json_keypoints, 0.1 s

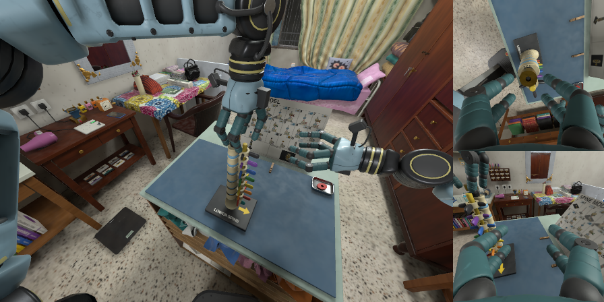R 475 -162 300, 52 81 -27, 84 -54 0, 62, tips 19 -39 131, 19 39 131, -19 39 131, -19 -39 131. L 416 4 365, -1 0 -100, 80 -60 -1, 45, tips 19 31 131, 19 -30 131, -19 -30 131, -19 30 131. Base. Camera 136 7 583, 73 8 -68, 11 -99 0
{"right": {"points": [413.0, -259.0, 332.9, 440.8, -139.6, 300.4, 509.6, -183.6, 300.5], "thumb": [18.6, -39.1, 130.8], "index": [18.6, 38.8, 131.2], "middle": [-18.6, 38.8, 130.6], "ring": [-18.6, -38.7, 130.6]}, "left": {"points": [417.2, 4.3, 485.0, 442.0, -15.2, 364.8, 390.2, 23.5, 365.2], "thumb": [18.7, 30.6, 130.5], "index": [18.6, -30.2, 130.6], "middle": [-18.6, -30.0, 130.8], "ring": [-18.6, 29.7, 131.2]}, "base": [0.0, 0.0, 0.000]}

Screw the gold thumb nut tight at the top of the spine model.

{"right": {"points": [413.1, -259.1, 333.0, 440.8, -139.7, 300.4, 509.9, -183.9, 300.5], "thumb": [18.6, -39.3, 130.8], "index": [18.6, 39.1, 131.2], "middle": [-18.6, 38.5, 130.6], "ring": [-18.6, -38.2, 130.8]}, "left": {"points": [427.4, 0.9, 484.9, 459.7, 1.3, 364.9, 395.0, -0.1, 365.0], "thumb": [18.9, 31.1, 130.5], "index": [18.6, -31.0, 130.5], "middle": [-18.6, -29.6, 131.0], "ring": [-18.6, 29.4, 130.8]}}
